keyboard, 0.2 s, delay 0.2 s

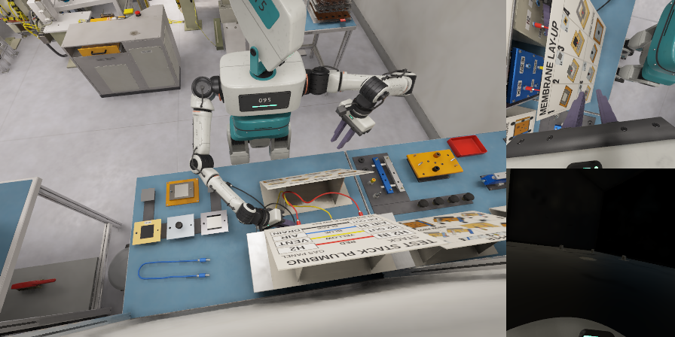R 169 1000 233, 79 61 -6, -61 79 -10, 14. L 328 761 513, -12 99 -7, -49 0 87, 28. Base. Camera 1060, -1 89 46, 100 1 0

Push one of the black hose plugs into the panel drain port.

R> w4 x14
